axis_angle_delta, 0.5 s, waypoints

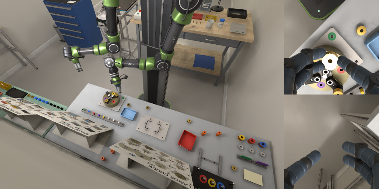R 276 -579 962, -1 0 -100, 64 77 0, 34, tips 0 -26 146, 12 25 147, -12 25 146. L 320 -100 978, 0 0 -100, 65 76 0, 17, tips 0 17 145, 12 -17 146, -12 -17 146. Base. Camera 762 405 1808, -48 -32 -81, -50 86 -4

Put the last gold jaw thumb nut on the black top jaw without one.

right position: 0.0 0.0 0.0; gripper: 3.4; thumb: 0.0 -0.1 0.0; index: 0.0 0.0 0.0; middle: 0.0 -0.1 0.0
left position: 3.4 -9.3 -1.6; rotation: -0.07 -0.01 1.00 4.5; gripper: 0.3; thumb: 0.0 -0.8 -0.3; index: 0.0 0.6 -0.2; middle: 0.0 0.7 -0.2
base: 0.0 0.0 0.0
